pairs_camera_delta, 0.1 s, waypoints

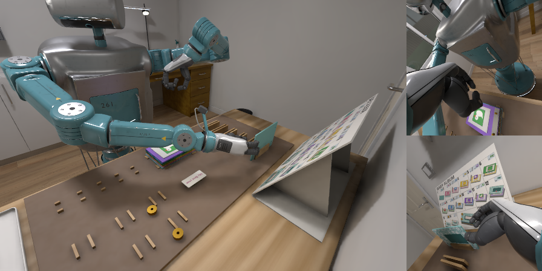R 150 20 600, 66 -6 75, 71 39 -59, 24, tips 15 28 124, 21 67 125, 4 66 125. L -102 -164 689, -3 86 51, 100 2 3, 2, tips 18 -35 106, 18 -59 108, 6 -44 74. Base. Camera 1230, 4 -86 -52

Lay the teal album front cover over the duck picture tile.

R: position x=+25 y=-1 z=+23 rotation rx=+0.1 ry=+0.1 rz=+0.5 thumb thumb_x=+0 thumb_y=+0 thumb_z=+0 middle middle_x=+0 middle_y=+0 middle_z=-1 | L: position x=+0 y=+1 z=+0 rotation rx=+0.3 ry=+0.4 rz=+0.4 grip=-1 thumb thumb_x=+0 thumb_y=+0 thumb_z=+0 index index_x=+0 index_y=+0 index_z=+0 middle middle_x=-1 middle_y=+0 middle_z=+0 | base forward=+0 left=+0 turn_left=+0.0
